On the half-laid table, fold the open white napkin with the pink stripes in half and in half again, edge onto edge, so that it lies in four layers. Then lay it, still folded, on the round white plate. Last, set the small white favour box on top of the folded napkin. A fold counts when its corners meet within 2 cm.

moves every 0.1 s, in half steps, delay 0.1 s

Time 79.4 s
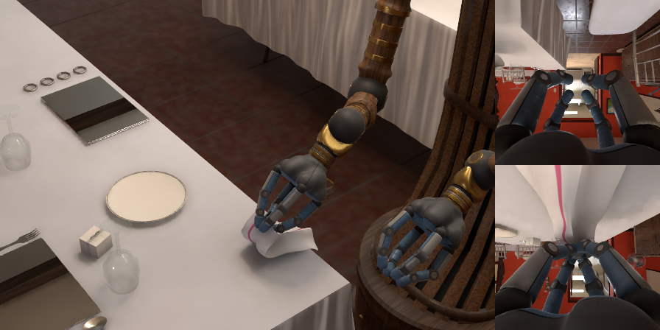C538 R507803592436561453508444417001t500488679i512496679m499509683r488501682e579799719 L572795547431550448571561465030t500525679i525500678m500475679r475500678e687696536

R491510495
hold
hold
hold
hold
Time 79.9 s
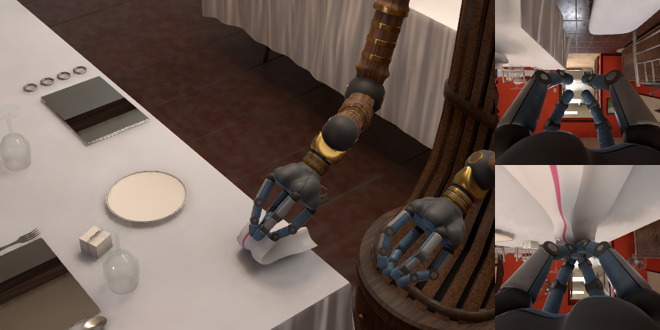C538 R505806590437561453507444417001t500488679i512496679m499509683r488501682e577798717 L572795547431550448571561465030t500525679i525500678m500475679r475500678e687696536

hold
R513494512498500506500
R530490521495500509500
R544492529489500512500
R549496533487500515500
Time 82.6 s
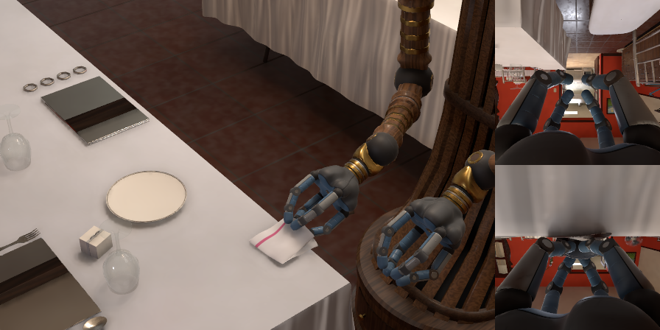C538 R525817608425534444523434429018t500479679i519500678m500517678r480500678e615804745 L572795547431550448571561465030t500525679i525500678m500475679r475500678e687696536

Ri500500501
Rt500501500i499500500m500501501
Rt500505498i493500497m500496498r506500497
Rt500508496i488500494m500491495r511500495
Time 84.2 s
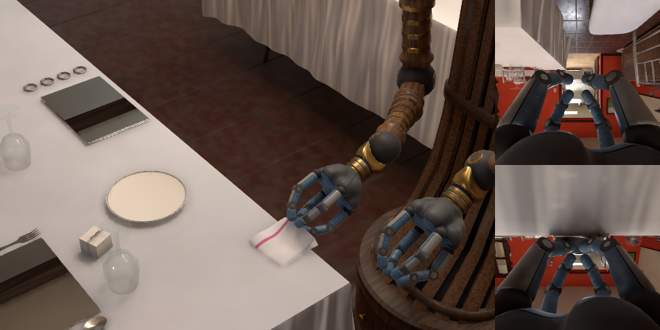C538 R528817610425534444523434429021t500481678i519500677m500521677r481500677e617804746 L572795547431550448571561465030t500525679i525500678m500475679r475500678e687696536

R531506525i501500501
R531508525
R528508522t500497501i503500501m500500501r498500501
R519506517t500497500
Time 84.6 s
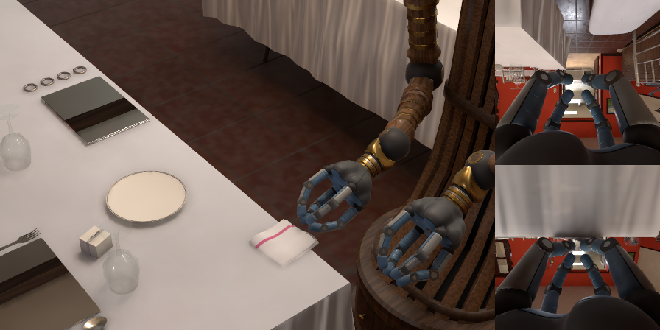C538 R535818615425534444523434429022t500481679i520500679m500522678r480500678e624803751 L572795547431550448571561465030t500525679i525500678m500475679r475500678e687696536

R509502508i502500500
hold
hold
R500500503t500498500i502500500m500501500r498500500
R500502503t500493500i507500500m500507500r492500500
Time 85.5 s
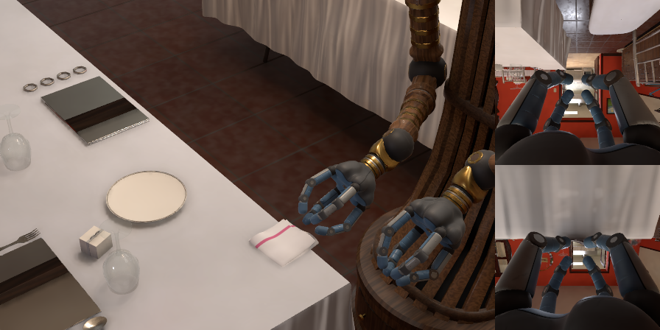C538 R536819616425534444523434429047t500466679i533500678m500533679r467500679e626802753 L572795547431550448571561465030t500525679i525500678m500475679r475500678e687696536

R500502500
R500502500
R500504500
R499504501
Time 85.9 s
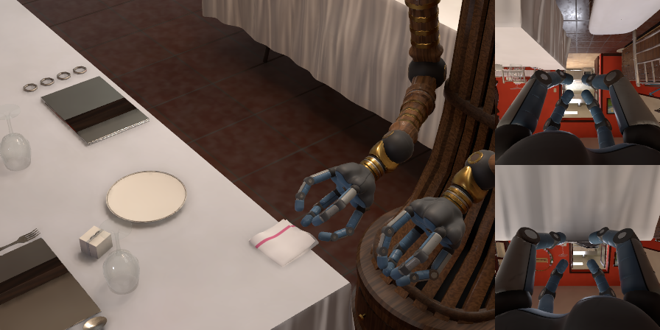C538 R536820615425534444523434429068t500456679i543500678m500544679r456500679e626802753 L572795547431550448571561465030t500525679i525500678m500475679r475500678e687696536

R499502501
R500502500
R500502500
hold
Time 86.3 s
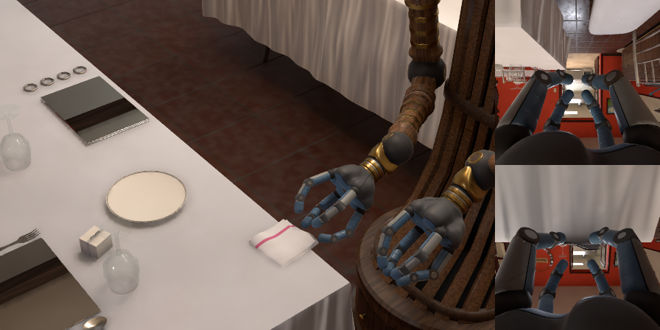C538 R536822615425534444523434429068t500456679i544500678m500544679r456500679e626802752 L572795547431550448571561465030t500525679i525500678m500475679r475500678e687696536

hold
R487498491
R473498482
R466500478
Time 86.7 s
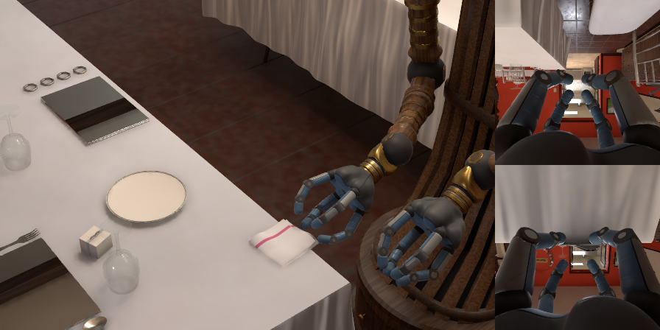C538 R535822614425534444523434429068t500456679i544500678m500544679r456500679e624802751 L572795547431550448571561465030t500525679i525500678m500475679r475500678e687696536

R466498478
R476494484
R488492492
R497486500
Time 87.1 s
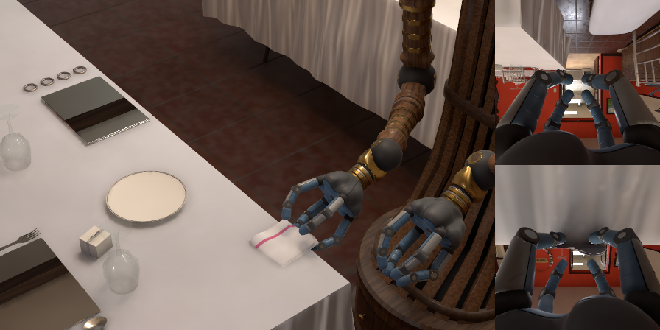C538 R528821609425534444523434429068t500456679i544500678m500544679r456500679e617804746 L572795547431550448571561465030t500525679i525500678m500475679r475500678e687696536

R500480503
R502484504
R503490505
R509496508
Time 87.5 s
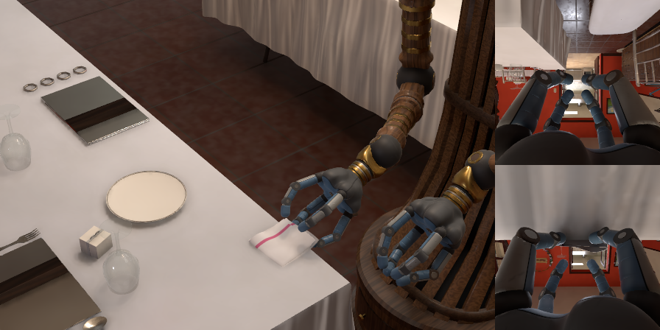C538 R528819609425534444523434429068t500456679i544500678m500544679r456500679e617804746 L572795547431550448571561465030t500525679i525500678m500475679r475500678e687696536

R512498511
R510500509
R507504507
R503512505
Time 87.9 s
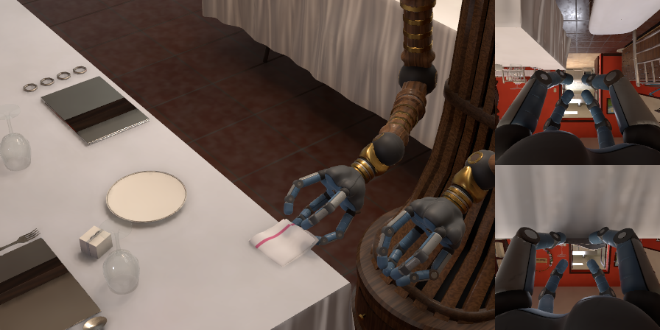C538 R530818610425534444523434429068t500456679i544500678m500544679r456500679e619804747 L572795547431550448571561465030t500525679i525500678m500475679r475500678e687696536

R500518503
R497514500
R494508498
R490504494
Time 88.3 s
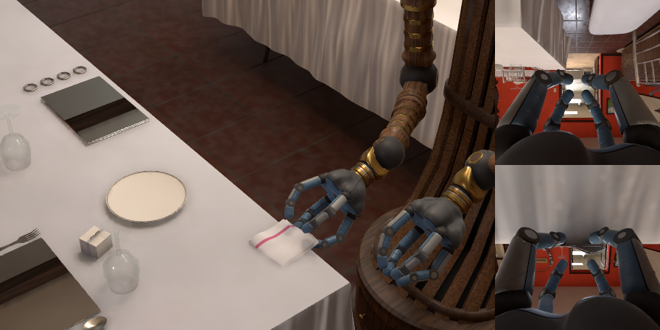C538 R530821610425534444523434429068t500456679i544500678m500544679r456500679e619803748 L572795547431550448571561465030t500525679i525500678m500475679r475500678e687696536

R485500492
hold
R499498501
hold
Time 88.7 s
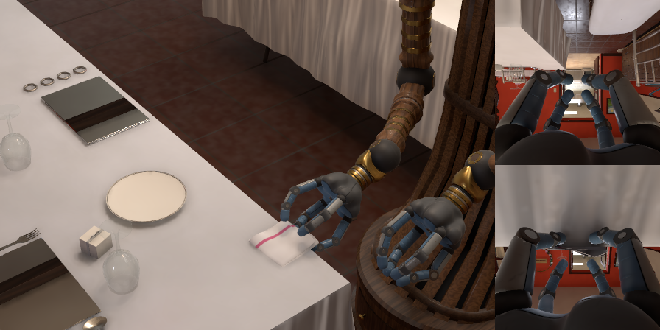C538 R527822609425534444523434429068t500456679i544500678m500544679r456500679e617804746 L572795547431550448571561465030t500525679i525500678m500475679r475500678e687696536

hold
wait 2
R499492501t500505500i496500500m500495500r505500500
R501486501
R501482501i496500500m500495500r505500500
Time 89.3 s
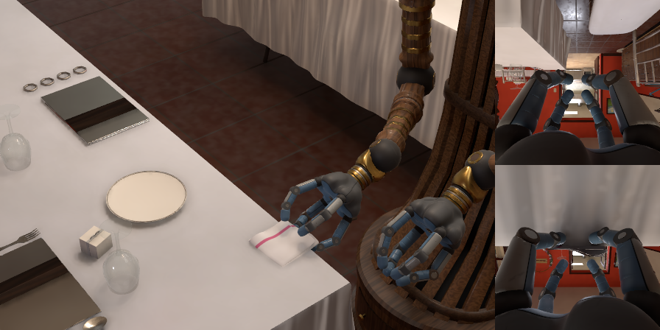C538 R527822609425534444523434429066t500457679i543500678m500543679r457500679e617804746 L572795547431550448571561465030t500525679i525500678m500475679r475500678e687696536

R500480503t500505500i496500500m500495500r505500500
R499480501i496500500m500495500r505500500
R499484501t500505500i496500500m500495500r505500500
R497490500t500505500i496500500m500495500r505500500
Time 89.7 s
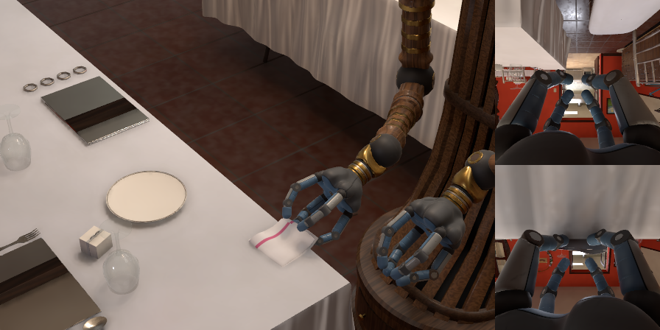C538 R528818608425534444523434429053t500464679i538500679m500536679r463500679e616804746 L572795547431550448571561465030t500525679i525500678m500475679r475500678e687696536

R496494499i496500500m500495500r505500500
R494496498t500505500i496500500m500495500r505500500
R494498498t500505500i496500500m500494500r505500500
R494500498t500505500i496500500m500494500r505500500
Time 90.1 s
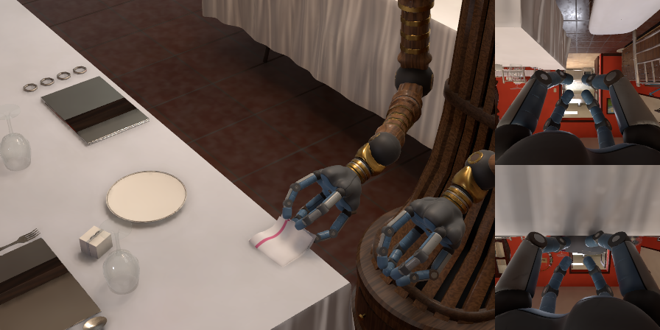C538 R527816608425534444523434429042t500469679i533500679m500531679r469500679e615804745 L572795547431550448571561465030t500525679i525500678m500475679r475500678e687696536

R494500498t500505500i496500500m500494500r505500500
R496500499t500505500i495500500m500494500r506500500
R497502500t500505500i495500500m500494500r506500500
R497502500t500505500i495500500m500494499r506500499
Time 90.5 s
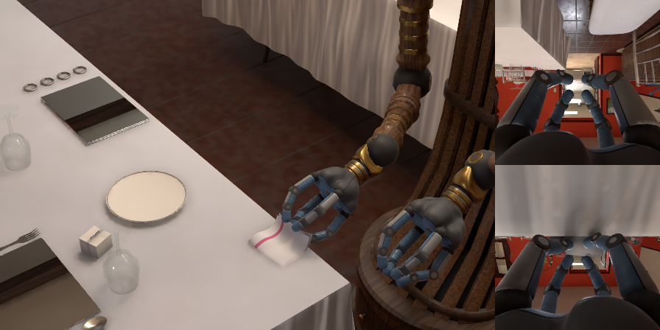C538 R525817607425534444523434429028t500476679i529500679m500524679r475500679e614804744 L572795547431550448571561465030t500525679i525500678m500475679r475500678e687696536

R499502501t500505500i495500500m500494499r506500499
Rt500505500i495500500m500494500r505500500
R500502503t500505500i495500500m500495500r505500500
Rt500505500i495500500m500495500r505500500
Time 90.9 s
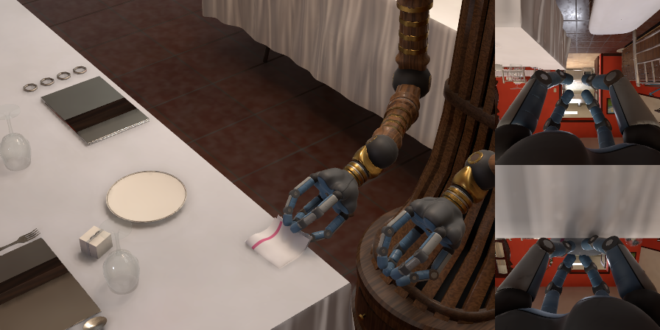C538 R525817607425534444523434429016t500482679i523500679m500517679r482500679e614804744 L572795547431550448571561465030t500525679i525500678m500475679r475500678e687696536

Rt500505500i495500500m500494500r506500500
Rt500506500i494500500m500494500r506500500
R499500501t500507499i494500499m500494499r507499499
Rt500508498i493500499m500491500r508499498
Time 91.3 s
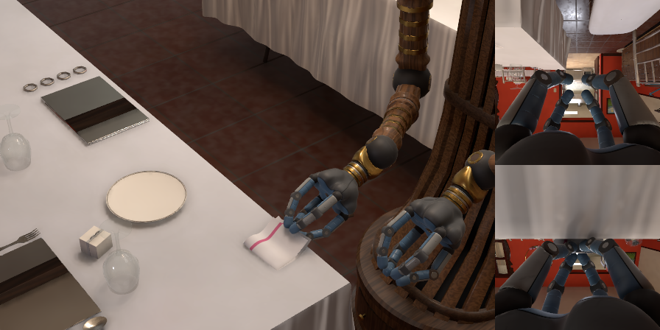C538 R525818607425534444523434429007t500486680i519500680m500513680r485501680e614804744 L572795547431550448571561465030t500525679i525500678m500475679r475500678e687696536

Rt500504498i492501499r504498498
Rm501495497
R503500503i491501498m501496495r504498497
Rt500505497i494501497m501493496r506498497
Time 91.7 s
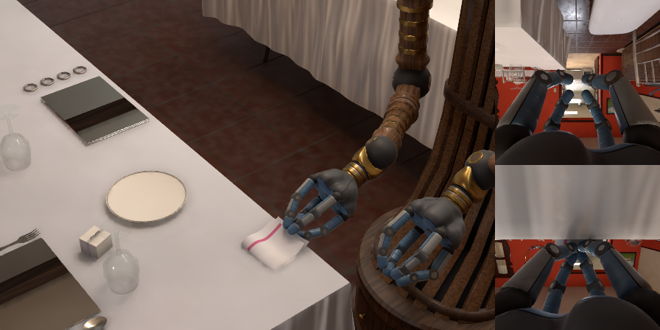C538 R525818606425534444523434429006t500487681i515499681m499512684r485502681e614804744 L572795547431550448571561465030t500525679i525500678m500475679r475500678e687696536

Rt500513493i484501490m502478490r518498490
R499498501t500521488i473501482m502466481r529498482
Rt500527483i466502475m502458472r537498474
Rt500526483
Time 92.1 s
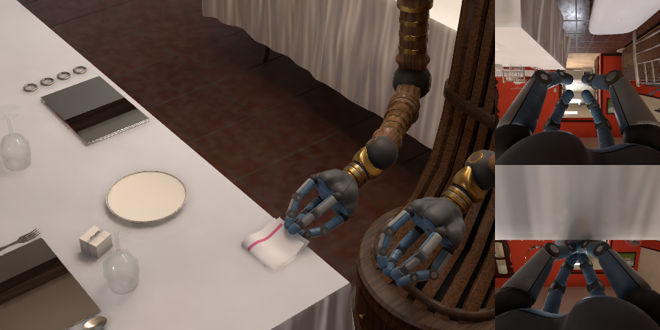C538 R525818606425534444523434429003t500488680i511496679m498511683r487503680e614804744 L572795547431550448571561465030t500525679i525500678m500475679r475500678e687696536

hold
hold
R505498507
R509498508
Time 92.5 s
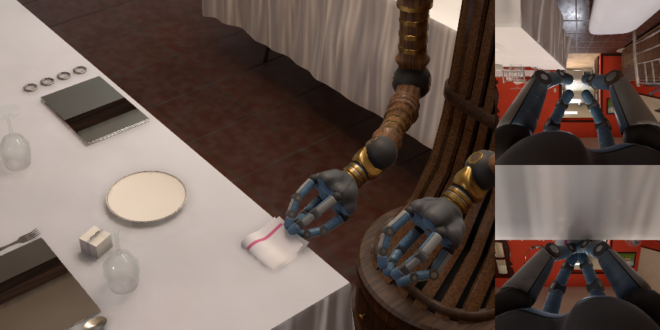C538 R525818606425534444523434429003t500488680i511496679m499511683r488503680e614804744 L572795547431550448571561465030t500525679i525500678m500475679r475500678e687696536

R512500511
R515502513
R516502515
R515504513
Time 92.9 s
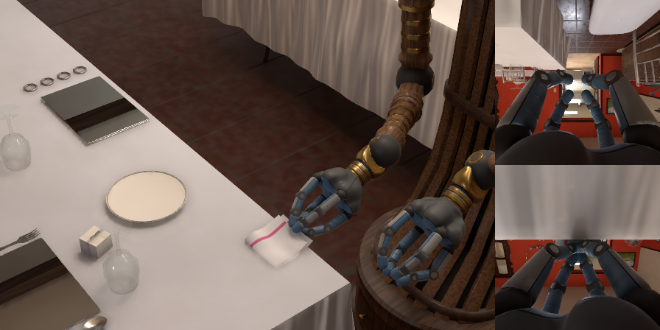C538 R528819609425534444523434429003t500488680i511496679m499511683r488503680e616804746 L572795547431550448571561465030t500525679i525500678m500475679r475500678e687696536

R513506512
R515508510
R512508511
R512508511
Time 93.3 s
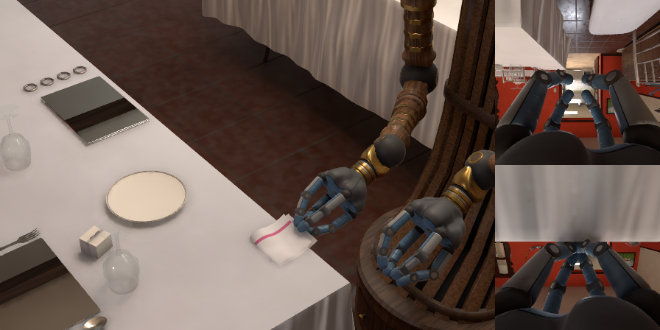C538 R531820611425534444523434429003t500488680i511496679m499511683r488503680e619803748 L572795547431550448571561465030t500525679i525500678m500475679r475500678e687696536

R512510511e517498505
R512510511
R508508509
R507506507m502459471
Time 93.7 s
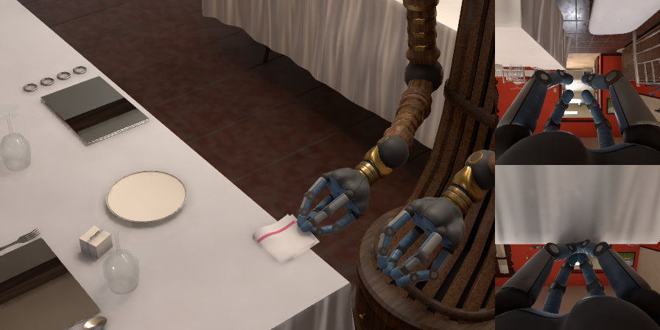C538 R533822613425534444523433429003t500488680i511496679m498511683r488503680e623803750 L572795547431550448571561465030t500525679i525500678m500475679r475500678e687696536

hold
hold
hold
hold
R500498503500500500500
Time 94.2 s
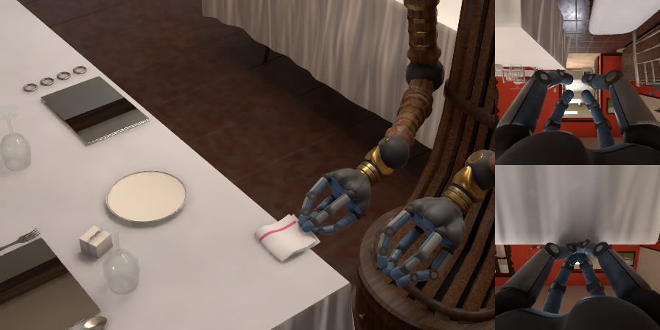C538 R534822613425534443523433429003t500488680i511496679m498511683r488503680e624803750 L572795547431550448571561465030t500525679i525500678m500475679r475500678e687696536

hold
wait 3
Rt500521486i473504480m502466477r530497479
Rt500499496i496504492m502490489r504497494
Rt500481499i523504499m502523498r480497500
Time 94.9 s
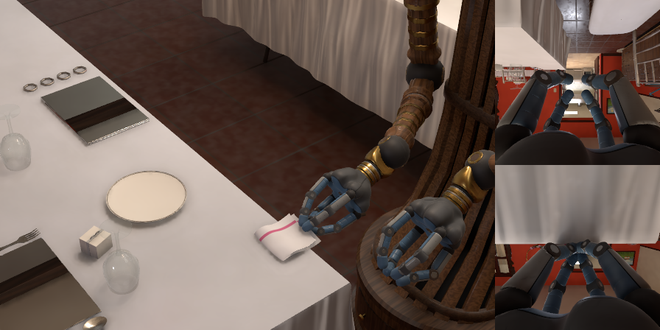C538 R534822613425533443524433430004t500488680i511496679m498511683r488503680e624803750 L572795547431550448571561465030t500525679i525500678m500475679r475500678e687696536

Rt500470500i529504502m502533497r474498501
Rt500471501i534504503m502536499r471498501
Rt500484500i519501501m500520499r481500500
Rt500495499i507500499m500507499r491500499
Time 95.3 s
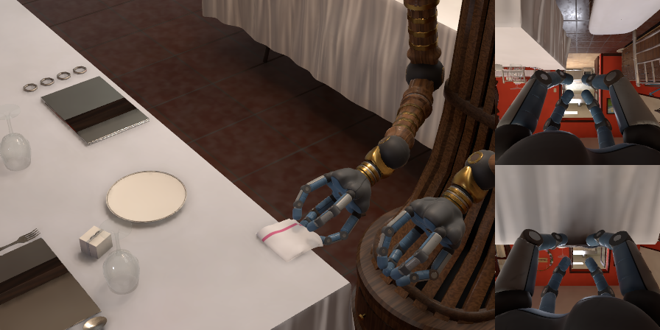C538 R534822613425534443523433429064t500458679i541500679m500541679r462500679e624803750 L572795547431550448571561465030t500525679i525500678m500475679r475500678e687696536

Ri501500500m499500500
R501500501t500501500m500499500r499500500
R500502503
R500502503t500502499i497500499m500498499r503500499
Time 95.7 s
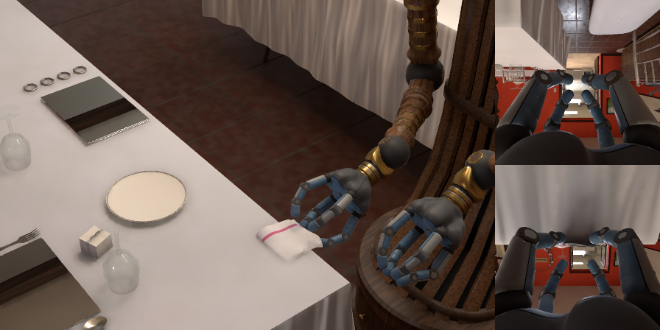C538 R534823613425534443523433429068t500456679i544500679m500544678r457500679e624803750 L572795547431550448571561465030t500525679i525500678m500475679r475500678e687696536

Rt500506498i492500498m500493498r509500498
Rt500505498r508500498
R500498503501500499500t500502499i496500499m500496499r504500499
Rt500500501m500500501
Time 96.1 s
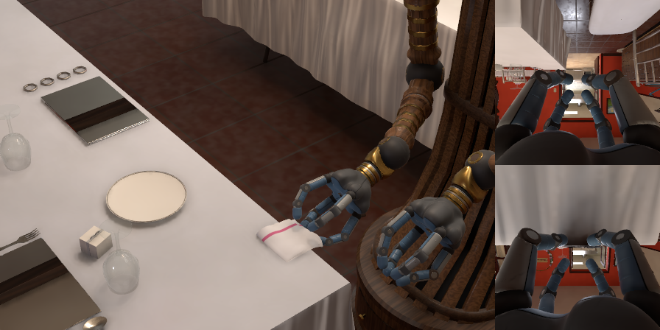C538 R534823613425534444523433429058t500461677i538500677m500538677r464500677e624803750 L572795547431550448571561465030t500525679i525500678m500475679r475500678e687696536

Rt500499501i501500501m500502501r498500501
Rt500499501i502500501m500502501
hold
Rm500501501r499500501
Ri501500501m500501501r499500501
hold
Rr499500500
hold
hold
Ri501500500
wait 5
R500504500
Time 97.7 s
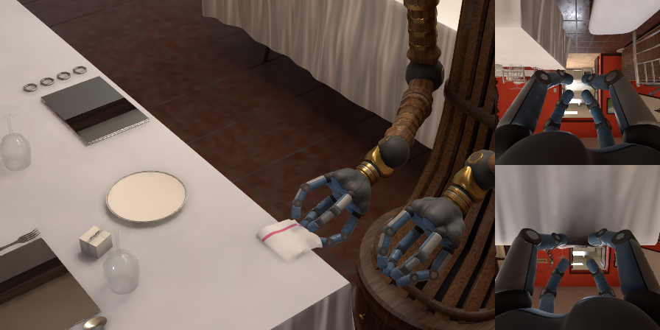C538 R534823613425534444523434429061t500460678i541500679m500541679r461500678e624803750 L572795547431550448571561465030t500525679i525500678m500475679r475500678e687696536

R499512501
R496512499
R493510496
R488504495
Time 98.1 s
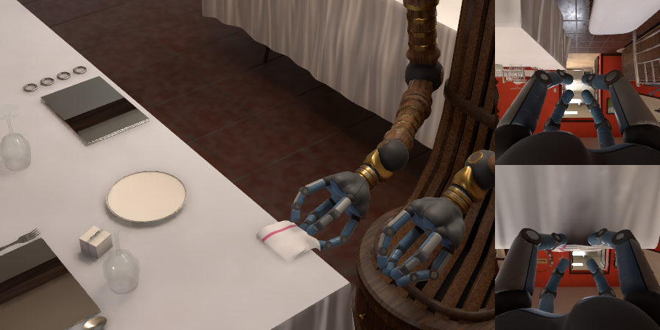C538 R533825612425534444523434429061t500460678i541500679m500541679r461500678e623803750 L572795547431550448571561465030t500525679i525500678m500475679r475500678e687696536

R488500495
R493500496
hold
R500498503
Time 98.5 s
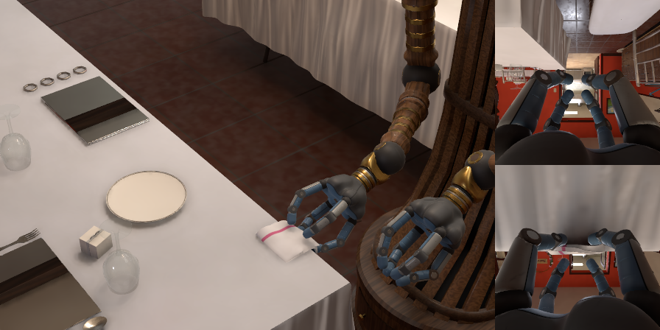C538 R531826611425534444523434429061t500460678i541500679m500541679r461500678e621803748 L572795547431550448571561465030t500525679i525500678m500475679r475500678e687696536

hold
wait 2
Rt500498501i501500500m500502500r498500500
Rt500491501i508500500m500508500r491500501
R500500503t500485500i515500500m500515500r484500500
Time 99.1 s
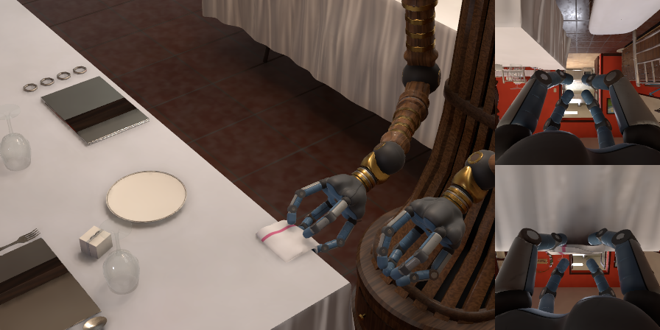C538 R531826611425534444523434429063t500459679i541500679m500542679r460500678e621803748 L572795547431550448571561465030t500525679i525500678m500475679r475500678e687696536

Rt500485500i516500500m500515500r484500500
Rr489500500
hold
hold
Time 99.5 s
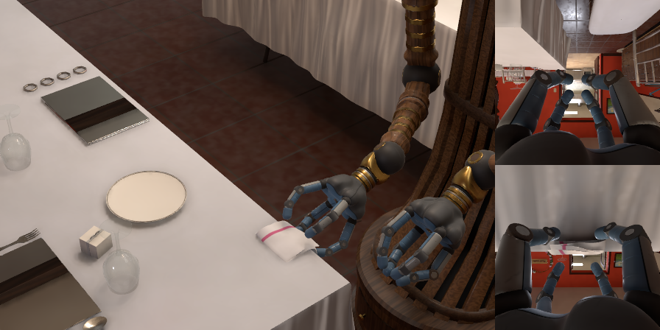C538 R531826611425534444523434429095t500443679i558500679m500557679r443500679e621803748 L572795547431550448571561465030t500525679i525500678m500475679r475500678e687696536

hold
hold
hold
R501500501
hold
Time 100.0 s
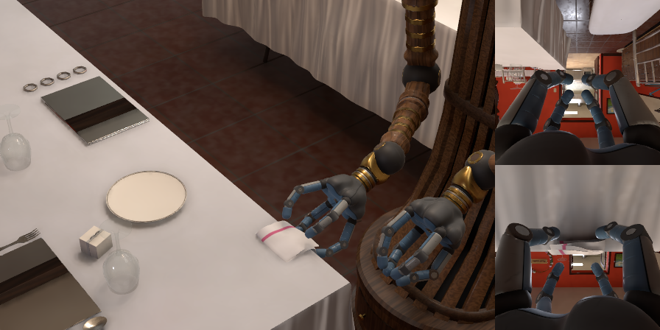C538 R531826611425534444523434429096t500442679i559500679m500558679r442500679e621803748 L572795547431550448571561465030t500525679i525500678m500475679r475500678e687696536

R500500503
hold
R500500503
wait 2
R500500503
R499500501
R496500499
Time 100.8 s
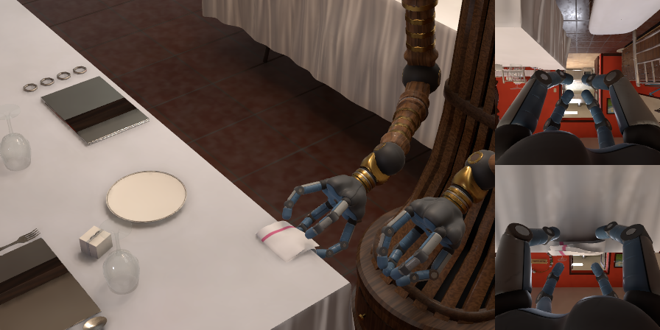C538 R531827611425535444523434429096t500442679i559500679m500558679r442500679e621803748 L572795547431550448571561465030t500525679i525500678m500475679r475500678e687696536

R493500496
R488498492
R487498491
R487498491
